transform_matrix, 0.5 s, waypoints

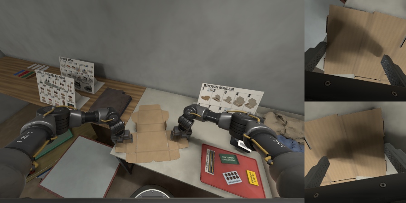R 491 -198 833, 0 1 -100, 7 -100 -1, 107. L 461 201 832, 0 -1 -100, 8 -100 1, 108. Base. Head 0 48. Camera 128 0 1619, 67 0 -74, 0 -100 0
right matrix: 0.997 0.072 0.001 0.491 0.072 -0.997 0.006 -0.198 0.002 -0.006 -1.000 0.833; gripper: 0.107
left matrix: 0.997 0.076 -0.001 0.461 0.076 -0.997 -0.006 0.201 -0.001 0.006 -1.000 0.832; gripper: 0.108
base: 0.000 0.000 0.000
head: 0.000 0.837

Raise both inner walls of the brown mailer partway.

right matrix: 0.997 0.074 -0.021 0.490 0.076 -0.964 0.255 -0.179 -0.001 -0.256 -0.967 0.872; gripper: 0.105
left matrix: 0.997 0.076 0.015 0.462 0.077 -0.963 -0.257 0.181 -0.005 0.258 -0.966 0.872; gripper: 0.105
